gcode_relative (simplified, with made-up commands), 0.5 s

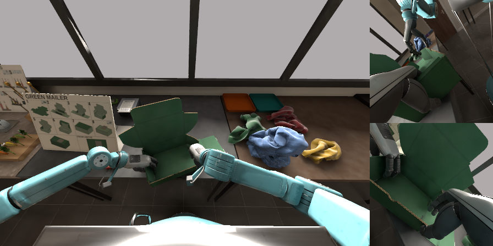R 348 -46 935, 0 0 -100, 95 31 0, 38, tips 15 20 124, 21 73 125, 4 72 125. L 337 167 873, 5 -15 -99, -30 94 -16, 20, tips 15 -30 124, 21 -64 125, 4 -65 125. Base. Head 0 49. Camera 118 0 1453, 66 0 -75, 0 -100 0

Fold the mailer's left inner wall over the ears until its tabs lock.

T1 G91 G1 X-12.5 Y-2.0 Z-16.3 A0.7 B-2.7 C2.9 S30.7
T1 M100 (thumb) -0.1 -1.9 0.0
T1 M100 (index) 0.0 -4.9 0.0
T1 M100 (middle) 0.0 -6.4 0.0
T2 G91 G1 X0.0 Y0.0 Z0.0 A0.0 B0.0 C0.0 S18.6
